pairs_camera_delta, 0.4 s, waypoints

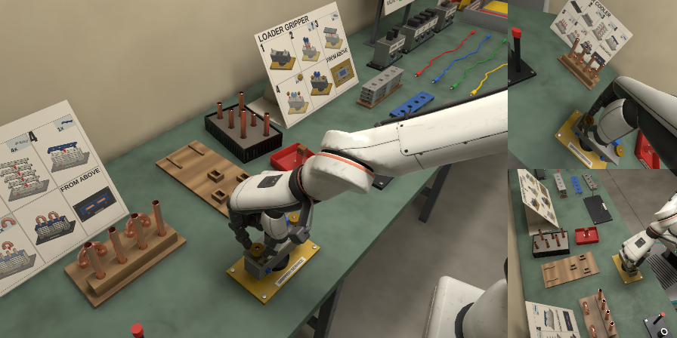R 5 149 763, -1 75 66, -85 -35 39, 12, tips 21 42 177, 22 86 178, 10 64 89, -14 60 79, -31 59 72. Base. Camera 724, 1 -75 -66

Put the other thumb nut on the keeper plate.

position x=+0 y=+0 z=+0 grip=+11 thumb thumb_x=+0 thumb_y=-9 thumb_z=+0 index index_x=-1 index_y=+11 index_z=+0 middle middle_x=+0 middle_y=-1 middle_z=+3 ring ring_x=+0 ring_y=-1 ring_z=+4 little little_x=+0 little_y=-1 little_z=+2 | base forward=+0 left=+0 turn_left=+0.0
